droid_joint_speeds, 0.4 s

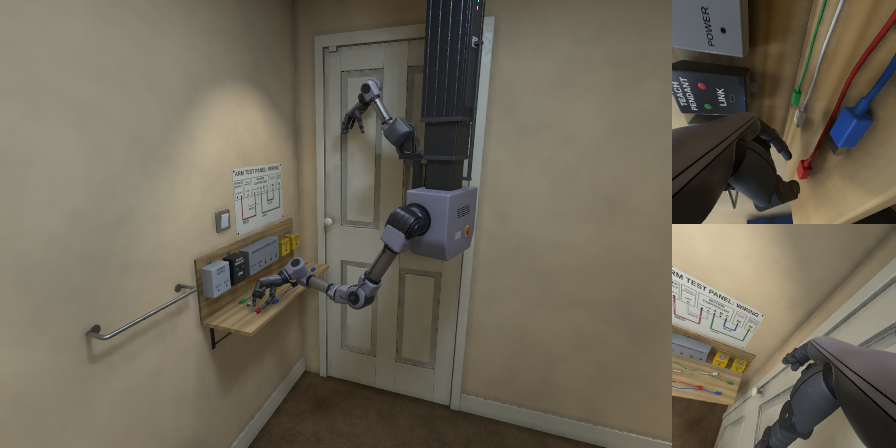R joints 139 -17 14 4 -115 19, 514 -74 1561, 0 0 -100, 100 0 0, 96, tips 15 -12 123, 26 105 124, 5 106 125, -16 106 122, -40 102 103. L joints 21 11 76 -49 -70 18, 545 512 855, -22 71 -67, -89 -43 -16, 15, tips 15 -25 124, 22 -67 126, 5 -43 75, -11 -40 66, -27 -38 60. Torso joints 565. Base. Camera -590 1329 1532, 64 -73 -24, -76 -65 0

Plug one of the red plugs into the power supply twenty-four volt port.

[0.00, 0.00, 0.00, 0.00, 0.00, 0.00, 0.00, 0.000, 0.000, 0.000, 0.000, 0.000, 0.000, 0.000, 0.000, 0.000, 0.000, 0.000, 0.000, 0.000, 0.000, 0.000, -0.01, 0.00, -0.11, -0.04, 0.05, 0.11, 0.84, 0.000, 0.000, 0.000, 0.000, 0.000, 0.000, 0.000, 0.000, 0.000, 0.000, 0.000, 0.000, 0.000, 0.000, 0.000, 0.000, 0.000, 0.000, 0.000]
